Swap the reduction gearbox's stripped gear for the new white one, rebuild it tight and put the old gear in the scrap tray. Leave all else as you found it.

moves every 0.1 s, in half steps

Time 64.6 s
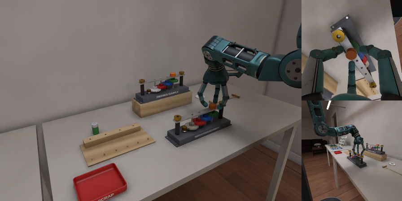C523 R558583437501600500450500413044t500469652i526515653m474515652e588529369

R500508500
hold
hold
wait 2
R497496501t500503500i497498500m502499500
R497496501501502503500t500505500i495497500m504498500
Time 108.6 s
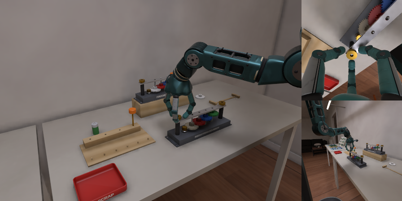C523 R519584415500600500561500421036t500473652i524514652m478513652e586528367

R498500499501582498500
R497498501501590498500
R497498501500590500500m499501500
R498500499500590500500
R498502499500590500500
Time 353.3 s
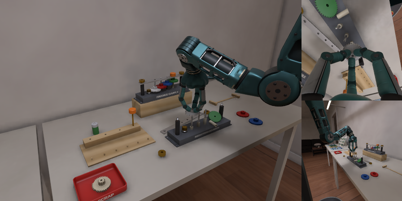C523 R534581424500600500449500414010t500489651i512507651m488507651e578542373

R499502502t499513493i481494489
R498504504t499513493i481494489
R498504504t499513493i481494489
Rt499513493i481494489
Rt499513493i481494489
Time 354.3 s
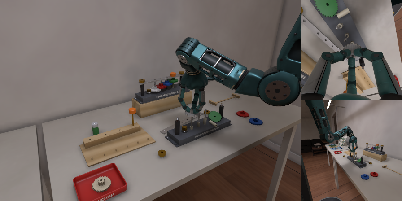C523 R534582424500600500449500414010t500489652i512507651m488507651e578542373

R500506500t499513493i481494489
R500506500t499513493i481494490
R500504500t499513493i481494490
R500504500t499513493i481494490
R500506500t499513492i481494489
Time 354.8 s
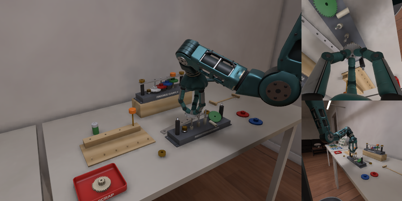C523 R534583424500600500449500414010t500489652i512507651m488507651e578542373

Rt499513493i481494489
Rt499513493i480494489
Rt499513493i481494489
Rt499513493i481494489
Rt499513493i481494489
R500504500t499513493i481494489
R500512500t499513493i481494489
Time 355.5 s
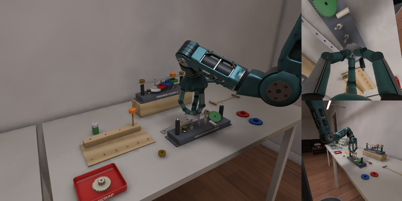C523 R534584424500600500449500414010t500489652i512507651m488507651e578542373

R501518498t499513493i481494489
R501520498t499513493i481494489
R500520500t499513493i481494489
R500520500t499513493i481494489
R500520500t499513493i481494489
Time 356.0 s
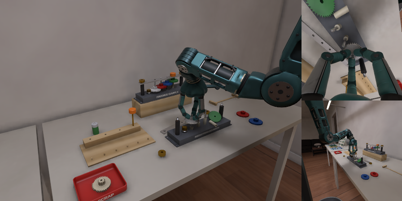C523 R534590424500600500449500414010t500489652i512507651m488507651e579542372

R500520500t499513493i481494489
R500518500t499513493i481494489
R501518498t499513493i481494489
R501514498t499513493i481494489
Rt499513493i481494489
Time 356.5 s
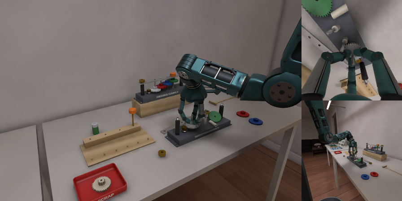C523 R534594424500600500449500414010t500489652i512507651m488507651e580542372

Rt499513493i481494489
Rt499513493i481494489
Rt499513493i481494489
R500502500t499513493i481494490
R500504500t499513493i481494490
R500504500t499513493i481494489
R500504500t499513493i481494489
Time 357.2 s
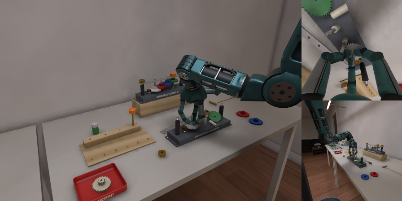C523 R534595424500600500449500414010t500489652i512507651m488507651e580542372

R500506500t499513493i481494489
R500506500t499513493i481494489
R500506500t499513494i481494490
R497506501t499513493i481494490
Rt499513493i481494490
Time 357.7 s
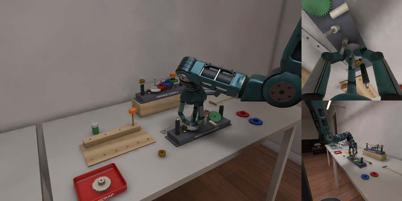C523 R534596424500600500449501414010t500489652i512507651m488507651e580542372

R500504500t499513493i481494489m520488486
Rt499513493i481494489m520488486
Rt499513493i481494489m519488487
Rt499512493i482493490m518489488
R498502499t499506497i491497496m509494495
R498500499t500499500i500500501m501500500
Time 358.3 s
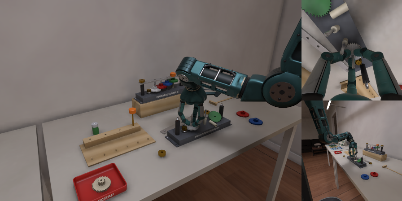C523 R534597424500600500449500414010t500489652i513507651m487507651e580542372

Ri501500500m499500500
Rt500499500i501501500m499501500
R498496499t500498499i501501499m499501499
R498486499t500497500i503501500m498501500
R500480500t500492500i506503500m495503500
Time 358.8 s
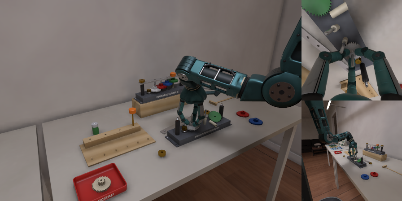C523 R534596424500600500449500414016t500485652i515509652m486508651e579542372

R500478500i505503501
R500468500i502501501m497501501
R498454499
R498446499
R500442500
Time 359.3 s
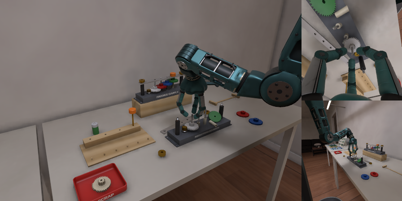C523 R534585424500600501449501414027t500478652i519511653m481511652e578542373

R500458500
R500480500
hold
hold
R501502503498500499500
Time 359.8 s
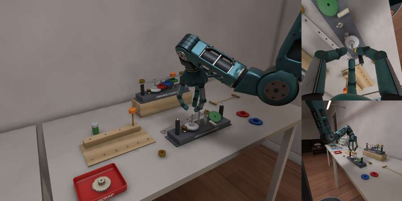C523 R534579424500600500449500414027t500478652i519511653m481511652e577542374

R510502517492504494500
R518500534483508488500
R522500544480510485500
R523500547480508485500
R522500544482508486500
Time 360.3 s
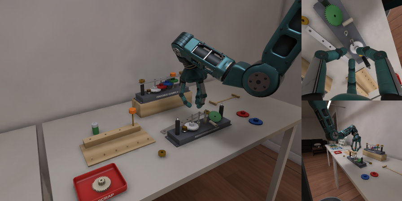C523 R538579432510599486444494418027t500478652i519511653m481511652e570539383

R522498544483510484500
R522500544481510483500
R523502542480508485500
R528514536480508485500
R535526530481510483500
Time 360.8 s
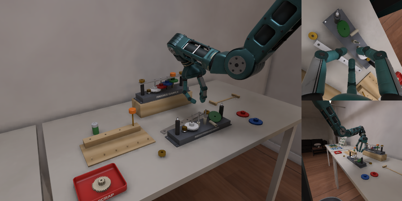C523 R544580442521593469436489424027t500478652i519511653m481511652e564531398

R537532525481510483500
R537532525480510485500
R533528520484508487500
R526524520488506488500
R523520516489506491500
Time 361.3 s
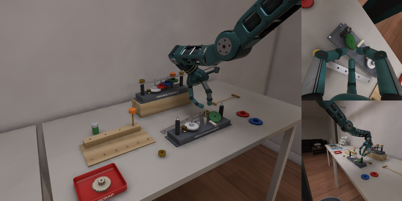C523 R555588449530581450428486432027t500478652i519511653m481511652e559519413

R517512507492504494500
R506504501497502497500
hold
hold
R502510494e502502496
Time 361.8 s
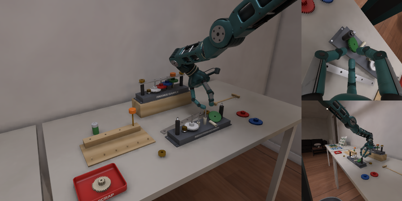C523 R557589449532578446426485435027t500478652i519511653m481511652e557513419

R506520492e502502496
R508524491502500501500e502504494
R507522490e503506493
R507518490e504510491
R505514489e505516489
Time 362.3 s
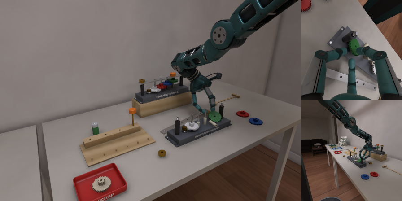C523 R559595447531579447426486435027t500478652i519511653m481511652e558514418

R505510489
R504508491
R507510490
R506508492
R503506493
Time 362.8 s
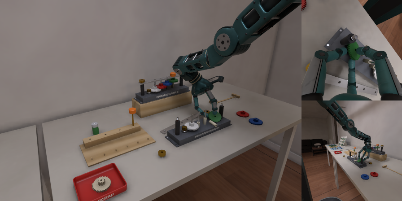C523 R560597444531579447426486435027t500478652i519511653m481511652e560519414

R501502498
R500500500
hold
Rt500502501i497498500m502499500
Rt500504501i495497500m504498500
Rt500504500m504498500
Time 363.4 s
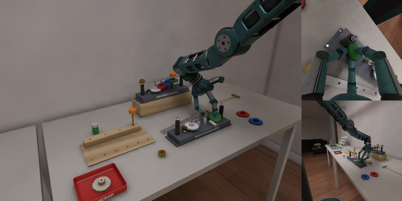C523 R560598444531579447426486435023t500480653i516510653m483510653e560519414

Rt500506500i495497500m504497500
Rt500506500i495497500m504497500
Rt500505500i495497500m505497500
Rt500506500i499500500m505497500
Rt500506500i500500499m505497500
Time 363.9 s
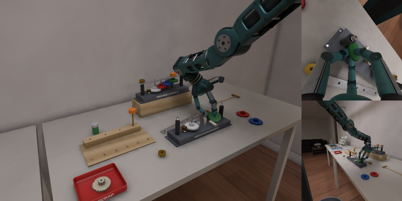C523 R560598444531579447426486435012t500486653i513507654m487507653e560519414

Rt500507499m506496499
Rt500502499m506496499
Rt500504498i494496497m505497497
Rt500509495i485491492m510494493
Rt500516491i479488487m517490487
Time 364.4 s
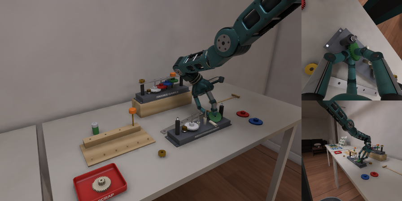C523 R560598444531579447426486435005t500492652i514508653m493504652e560519414

Rt500516491i477487486m519489486
hold
Rt500515491
R497496501
R497492503
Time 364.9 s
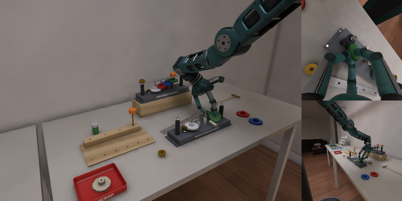C523 R560597444531579447426486435002t500494652i513507653m494504652e560519414

R497490501
R497490501
R497490501
R497490501
R497494501
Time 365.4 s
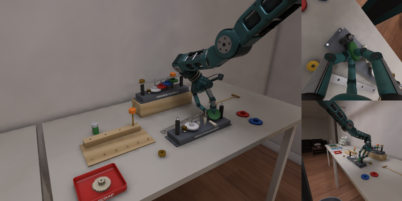C523 R559595445531579447426486435002t500494652i513507653m494504652e561520413

hold
hold
hold
R496480509
R491462520
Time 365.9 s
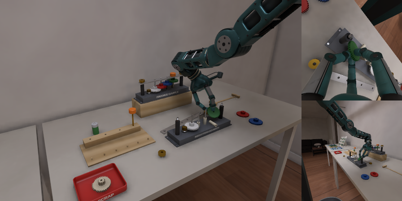C523 R559593445531579447426486435002t500494652i513507653m494504652e560520413

R490456524
R490456524
R490456524
R490460524
R500476522512498503500
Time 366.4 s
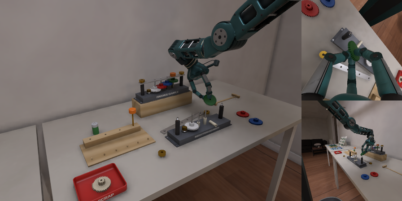C523 R555580453531580448426486434002t500494652i512507653m494504652e558515417

R512492518523498508500
R518500514528498512500
R518500514528498512500
R518500514528498510500
R517502516528498510500
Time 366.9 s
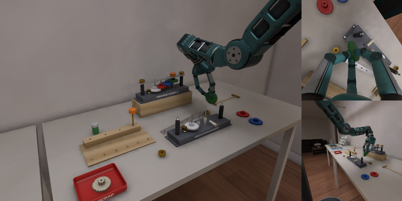C523 R560580458523593471428497431002t500494652i512507653m494504652e566527407

R515502515528498510500
R516502513528498510500
R518502514528498510500
R519502512528498510500
R519502512528498510500
